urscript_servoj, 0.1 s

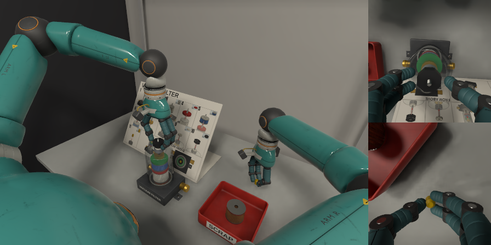R joints 100 63 -74 87 94 -86 8, 562 -232 50, 0 0 -100, 79 61 0, 5, tips 0 -13 145, 12 9 147, -12 8 147. L joints 148 56 -104 108 -54 76 155, 413 65 203, -1 0 -100, 12 99 0, 43, tips 0 31 145, 12 -30 147, -12 -29 147. Torso joints 426. Base. Camera 0 -261 563, 76 43 -50, 49 -87 0
servoj([1.7440, 1.1060, -1.2997, 1.5179, 1.6370, -1.5042, 0.1403]) # right
rq_move(245) # right
set_thumb([0.000, -0.013, 0.145]) # right
set_index([0.012, 0.009, 0.147]) # right
set_middle([-0.012, 0.008, 0.147]) # right
servoj([2.5811, 0.9689, -1.8207, 1.8920, -0.9370, 1.3205, 2.6993]) # left
rq_move(168) # left
set_thumb([0.000, 0.031, 0.145]) # left
set_index([0.012, -0.030, 0.147]) # left
set_middle([-0.012, -0.029, 0.147]) # left
set_torso([0.426])
set_base([0.000, 0.000, 0.0000])

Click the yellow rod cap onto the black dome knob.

rq_move(255) # right
set_thumb([0.000, -0.008, 0.143]) # right
set_index([0.012, 0.005, 0.145]) # right
set_middle([-0.012, 0.005, 0.145]) # right
servoj([2.5799, 0.9690, -1.8196, 1.8921, -0.9372, 1.3213, 2.6956]) # left
rq_move(180) # left
set_thumb([0.000, 0.026, 0.145]) # left
set_index([0.012, -0.024, 0.147]) # left
set_middle([-0.012, -0.023, 0.147]) # left
set_base([0.000, 0.000, 0.0002])
